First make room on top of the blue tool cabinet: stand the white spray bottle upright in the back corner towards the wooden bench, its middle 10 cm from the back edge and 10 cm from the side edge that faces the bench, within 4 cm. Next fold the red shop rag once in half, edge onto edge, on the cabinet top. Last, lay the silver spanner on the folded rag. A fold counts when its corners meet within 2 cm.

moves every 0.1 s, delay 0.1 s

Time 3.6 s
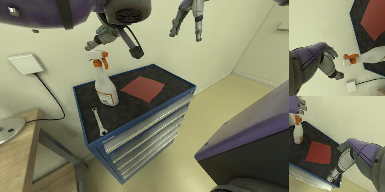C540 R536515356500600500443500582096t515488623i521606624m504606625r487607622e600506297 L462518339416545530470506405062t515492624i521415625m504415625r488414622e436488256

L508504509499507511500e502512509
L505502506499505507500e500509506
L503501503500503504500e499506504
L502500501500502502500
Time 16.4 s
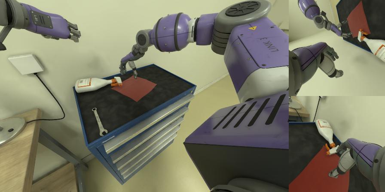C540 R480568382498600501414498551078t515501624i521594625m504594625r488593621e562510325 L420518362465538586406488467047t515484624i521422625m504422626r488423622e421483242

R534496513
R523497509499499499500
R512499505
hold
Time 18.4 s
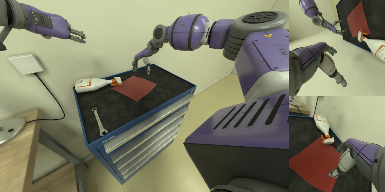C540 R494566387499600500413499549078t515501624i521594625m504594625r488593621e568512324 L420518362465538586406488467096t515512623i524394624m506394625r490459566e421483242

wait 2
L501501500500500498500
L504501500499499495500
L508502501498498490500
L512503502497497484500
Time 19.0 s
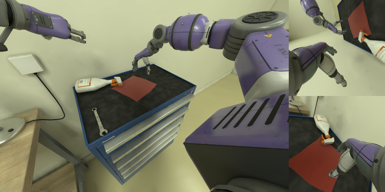C540 R494566387499600500413499549078t515501624i521594625m504594625r488593621e568512324 L421519362466541585406493466096t515512623i524394624m506394625r490459566e421484242

L516504502496497479500
L520503502495496474500
L522502503493495470500
L526501503491495464500
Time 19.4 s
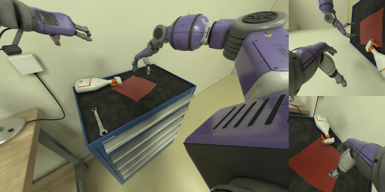C540 R494566387499600500413499549078t515501624i521594625m504594625r488593621e568512324 L429521363479557580411523460096t515512623i524394624m506394625r490459566e421486244

L529498503490495460500e500507507
L531495503489495455500e500508507
L532491504487496451500e499510508
L531487504485496447500e498511509
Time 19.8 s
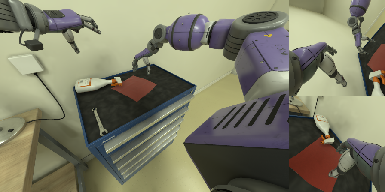C540 R494566387499600500413499549078t515501624i521594625m504594625r488593621e568512324 L444520363516571568444563447096t515512623i524394624m506394625r490459566e421489248

L528483504484497444500e498512508
L525480505482498440500e499513509
L520475506481500438500e499513509
L513471507480502434500e499514510
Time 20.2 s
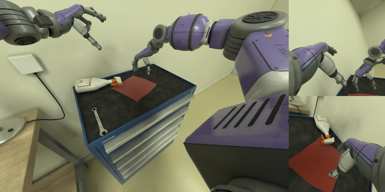C540 R494566387499600500413499549078t515501624i521594625m504594625r488593621e568512324 L457512365563555555500571429096t515513623i524394624m506394625r490459566e421492250

L503473509479503433500e499515510
L494475511479505431500e499516509
L485479512480506429500e499516508
L478485513481507428500e500516509
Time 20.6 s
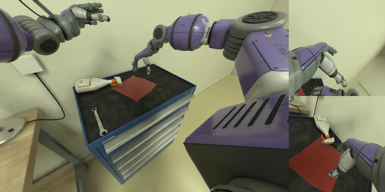C540 R494566387499600500413499549078t515501624i521594625m504594625r488593621e568512324 L460498368589485543545516412096t515513623i524394624m506394625r490459566e420499254

L472494514483508427500e501516509
L466503515484509425500e502515509
L463514515486509425500e501516507
L465525514488508427500e501517508
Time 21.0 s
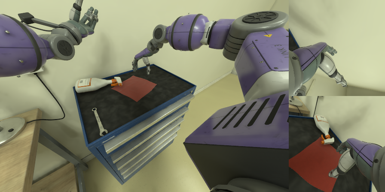C540 R494566387499600500413499549078t515501624i521594625m504594625r488593621e568512324 L445492374536420548512452413096t515513623i524394624m506394625r490459566e421506258

Re500500500 L469535513489507425500e502515507
L474541511492506428500e503512506
L481549508494504431500e502514505
R500500500 L487550506495502433500e501515505
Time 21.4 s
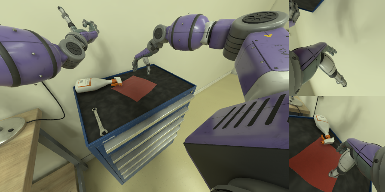C540 R494566387499600500413499549078t515501624i521594625m504594625r488594621e568512324 L427510381446444562443470423096t515513623i524394624m506394625r490459566e421514262

L494552504496500435500e502514505
L501552501497497437500e503513505
L507548499498496442500e502511503
L511544498498495447500e502512504
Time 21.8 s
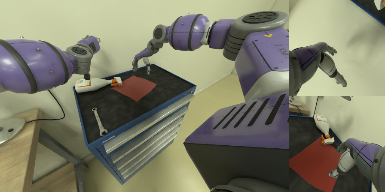C540 R494566387499600500413499549078t515501624i521594625m504594625r488594621e568512324 L424533382423508563440522423096t515513623i524394624m506394625r490459566e422519263

L513541497498493451500e502511502
L514536496498492455500e502509502
L515530495498492460500e502507503
L515526495498492465500e502507503
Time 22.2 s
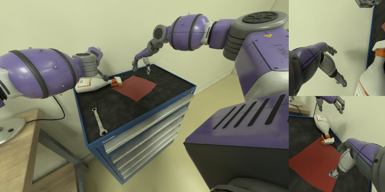C540 R494566387499600500413499549078t515501624i521594625m504594625r488594621e568512324 L430553381445562555478553418096t515513623i524394624m506394625r490459566e423524265

L515522496498493470500e502508503
L513517497498493475500e502505501
L510513497498494480500e501503500
L508509497499496486500e500503500
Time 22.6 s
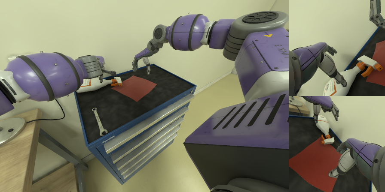C540 R494566387499600500413499549078t515501624i521594625m504594625r488593621e568512324 L438564379474584549514553416096t515513623i524394624m506394625r490459566e424527265

L505506498499497491500
L502502499499499495500
L501501500
hold
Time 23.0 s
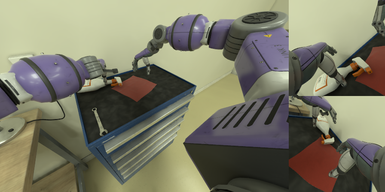C540 R494567387499600500413499549078t515501624i521594625m504594625r488593621e568513324 L441567378486588546526548416096t515513623i524394624m506394625r490459566e424528266

hold
hold
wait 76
L500504502t500494501i500505501m500502500
L499508504t500488501i500510501m500508500
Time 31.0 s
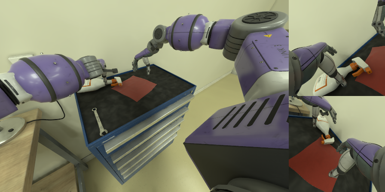C540 R494566387499600500413499549078t515501624i521594625m504594625r488594621e568513324 L441567378486588546526548416096t515512623i524394624m506394625r490459566e424529266

L499510505t500484501i500515501m500513500
L498509505t500486500i500512500m500512500
L499509505t500487500i500512500m500512500e504512502
L499510505t500487500i500512500m500512500e504514502
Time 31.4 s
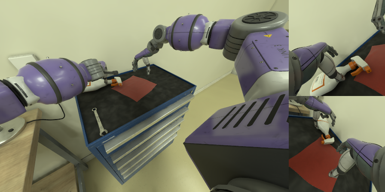C540 R494566387499600500413499549078t515501624i521594625m504594625r488594621e568513324 L440571380486588546526548416072t515495624i524410625m506407625r490459566e426533267

L499510505t500493500i500511500m500512500e505512502
L499509505t500495500i500505500m500510500e505511502
L499509505t500497500i500503500m500505500e506511502
L499510505i500502500m500501500e507511502
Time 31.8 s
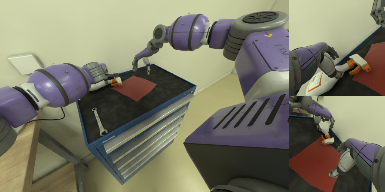C540 R494566387499600500413499549078t515501624i521594625m504594625r488594621e568512324 L440575382486588546526548416051t515486624i524421625m506420625r490459566e428536268

L499509505t501487498i500508499m500505499r500500498
L499510504t500499500i500501500m500501500r500501500
L499509504
L499508504r500500501
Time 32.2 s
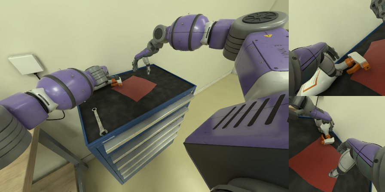C540 R494566387499600500413499549078t515501624i521594625m504594625r488594621e568512324 L439580384486588546526548416039t515479624i524426625m506424625r490460565e432541269

L499507504
L499506504
L499505503
L499505502
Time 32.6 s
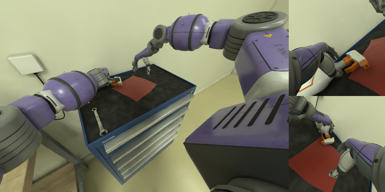C540 R494566387499600500413499549078t515501624i521594625m504594625r488594621e568512324 L439582386486588546526548416045t515483624i524423625m506423625r490460566e434542270

L500504502
L499504502
L499504502
L499504502
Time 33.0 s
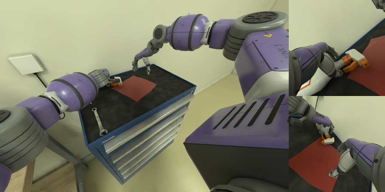C540 R494566387499600500413499549078t515501624i521594625m504594625r488594621e568512324 L439584387486588546526548416045t515483624i524423625m506423625r490460566e436544271

hold
hold
hold
Lt500495500i500505500m500505500
hold
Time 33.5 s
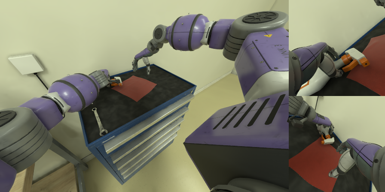C540 R494566387499600500413499549078t515501624i521594625m504594625r488594621e568512324 L439585387486588546526548416045t515483624i524423625m506423625r490460566e438544271

Lt500495500i500505500m500505500
Lt500496500i500505500m500505500
Lt500496500i500505500m500505500
Li500505500m500502500
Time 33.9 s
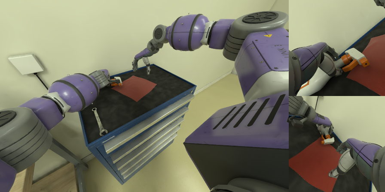C540 R494566387499600500413499549078t515501624i521594625m504594625r488594621e568512324 L439585387486588546526548416034t515478624i524429625m506428625r490460566e438544271

Lt500496500i500505500m500499500
Lt500501500i500505500
Lt501493499i500504499m500505499
Lt502477493i498511496m500513496r500500497
Lt504464486i497517494m499518493
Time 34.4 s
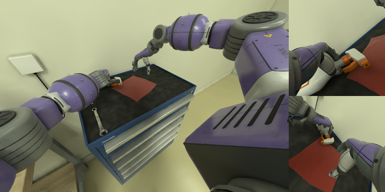C540 R494566387499600500413499549078t515501624i521594625m504594625r488593621e568512324 L439585387486588546526548416028t515475624i524434626m506431625r490460566e438544271

Lr500500497
L500498501501499499500t504465485i498518493m499517493r500500497
L500494501501499497500t505462483i498520492m499519492r500500497
L500490501501499496500t505461482i498521492m499520492
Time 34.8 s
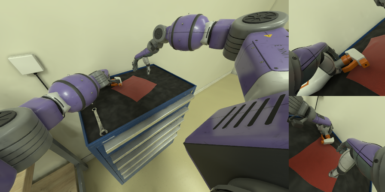C540 R494566387499600500413499549078t515501624i521594625m504594625r488593621e568512324 L439585387486587547526549417025t514473624i523435625m506432625r490460562e438544271

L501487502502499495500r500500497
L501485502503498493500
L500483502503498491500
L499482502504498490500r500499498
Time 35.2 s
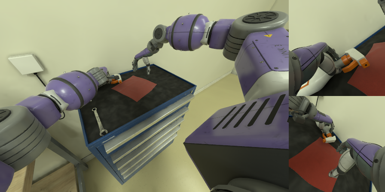C540 R494566387499600500413499549078t515501624i521594625m504594625r488594621e568512324 L439580388494587549533548419025t514473624i524435625m506432625r490460559e436542271

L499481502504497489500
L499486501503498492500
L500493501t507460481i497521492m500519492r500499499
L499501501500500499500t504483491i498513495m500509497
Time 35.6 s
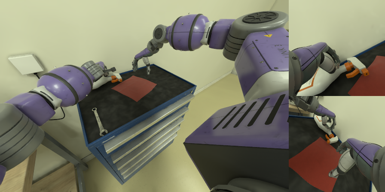C540 R494566387499600500413499549078t515501624i521594625m504594625r488594621e568512324 L439573389503585553542547422000t515451616i523446622m505446620r490459557e434541270

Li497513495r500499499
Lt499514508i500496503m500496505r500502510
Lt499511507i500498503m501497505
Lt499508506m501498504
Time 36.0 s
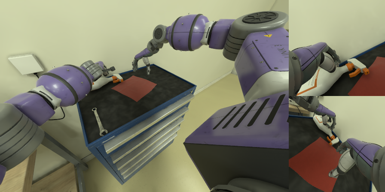C540 R494566387499600500413499549078t515501624i521594625m504594625r488594621e568512324 L439573389504585553542547422000t516454620i523444624m506446623r490460561e435541270

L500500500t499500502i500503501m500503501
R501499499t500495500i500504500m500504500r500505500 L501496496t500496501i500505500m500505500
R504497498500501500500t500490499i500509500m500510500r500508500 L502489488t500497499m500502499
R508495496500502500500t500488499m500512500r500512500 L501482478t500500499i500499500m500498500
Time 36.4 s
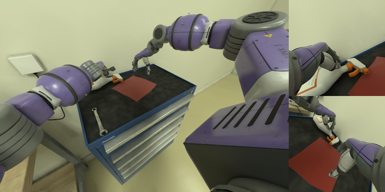C540 R494566386499600500413499549083t515498624i521596625m504596625r488596621e569512323 L439572388504585553542547422000t515458625i524447626m506448626r490460566e430540269

R511492494500503501500i500506499r500509500 L500478469t500520502i502479503m501481503
R513490493501503501500i500504499 L497479462498501501500t500544501i502458502m501460503
R515489492501504501500 L492485454496501502500t500550499i501458500m500451499e459487471
R517488491500505501500 L488490449495501502500t500537496i498467495e458487465
